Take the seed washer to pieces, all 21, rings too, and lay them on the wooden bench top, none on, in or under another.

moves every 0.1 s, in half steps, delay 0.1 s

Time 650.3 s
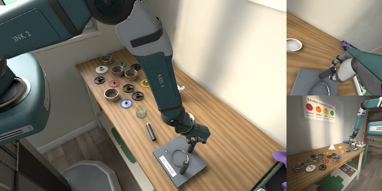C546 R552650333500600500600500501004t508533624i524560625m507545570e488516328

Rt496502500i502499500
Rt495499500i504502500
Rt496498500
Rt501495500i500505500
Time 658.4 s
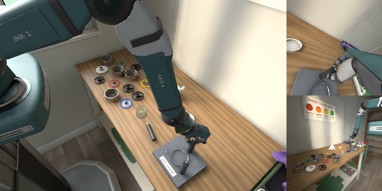C546 R552650333500600500600500501008t515530624i516563625m507545570e488516328

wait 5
Rm500500502
Ri499500500
Rm500500502
Rt500505500i499495500m500499503
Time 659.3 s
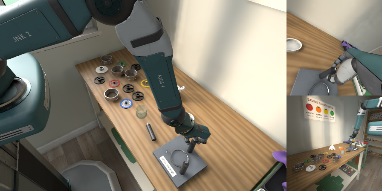C546 R552650333500600500600500502015t515526624i515567625m507544571e488516328

Ri500495500
Ri500494500
Rt500499500
Rt501503499i501495499
Rt501508498i501492497m500500497
hold
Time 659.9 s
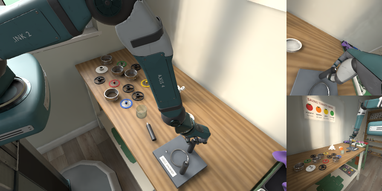C546 R553650333500600500600500502008t515530624i515562625m507544572e488516328

Rt500509498i501492498m500500497
Rm500500497
Rt501508498m500500497
Rm500500497
hold
Rm500500497
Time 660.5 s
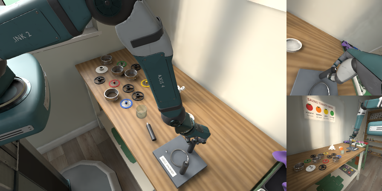C546 R552650333500600500600500502008t515530624i515562626m507544568e488516328

hold
Rm500500497
hold
Rm500501498
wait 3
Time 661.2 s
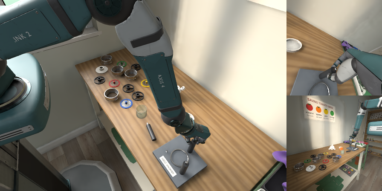C546 R552650333500600500600500502008t515530624i515562626m507545563e488516328

Rt501504499i501497499m500500501
Rt500496500i500504500m500500502
Rt500495500i500505500m500500503
Rm500500503
Rt501498500i499502500
Rm500500502
Rt502501500i500499500
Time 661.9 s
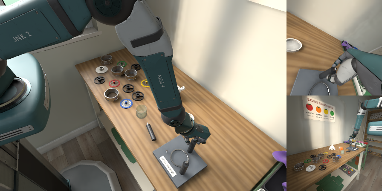C546 R552650333500600500600500502015t516526624i515567626m507545567e488516328

Rt501505500i501495500m500500502
Rt500510499i501490499
Rt500512498i501487498
Rt498510498
Ri502490497m500500501
